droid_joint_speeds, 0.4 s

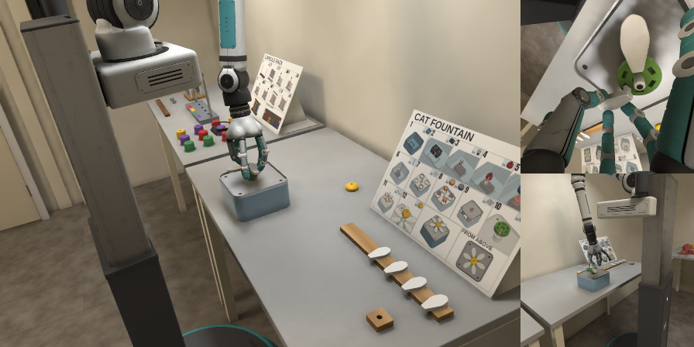R joints -20 57 134 73 -12 -35, 307 41 153, -6 -23 -97, 96 -28 1, 29, tips 0 -12 148, 112 -36 130, 16 24 151, -14 22 149, -86 -28 147. Torso joints 973. Base. Camera -122 -983 686, 36 82 -45, 87 -46 -14

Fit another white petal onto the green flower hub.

[0.00, 0.00, -0.02, 0.20, -0.01, -0.31, 0.91, 0.000, 0.000, 0.000, 0.000, 0.000, 0.000, 0.000, 0.000, 0.000, 0.000, 0.000, 0.000, 0.000, 0.000, 0.000, 0.000, 0.000, 0.000, 0.000]
